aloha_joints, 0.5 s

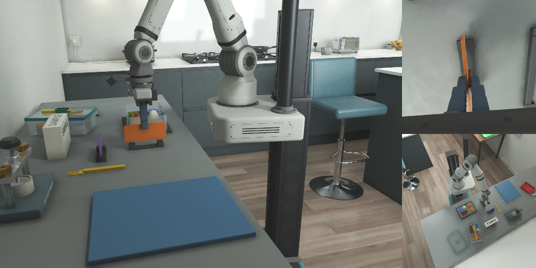R joints -34 22 127 1 31 24, 397 232 76, 0 0 -100, 18 -98 -1, 7. Torso joints 552. Base. Camera 291 1267 383, -7 -95 -32, -100 7 -2
[-0.599, 0.391, 2.214, 0.010, 0.536, 0.411, 0.06, 0.552, 0.000, 0.000, 0.000]

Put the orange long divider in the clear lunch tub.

[-0.601, 0.370, 2.211, 0.010, 0.560, 0.414, 0.04, 0.552, 0.000, 0.000, 0.000]
